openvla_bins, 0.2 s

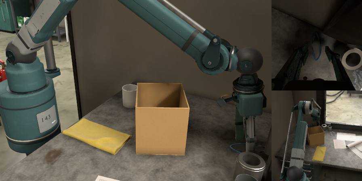R 396 181 905, 17 89 41, -14 44 -89, 72. Camera 622, 0 -90 -44

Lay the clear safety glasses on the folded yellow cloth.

130 140 134 128 128 128 112
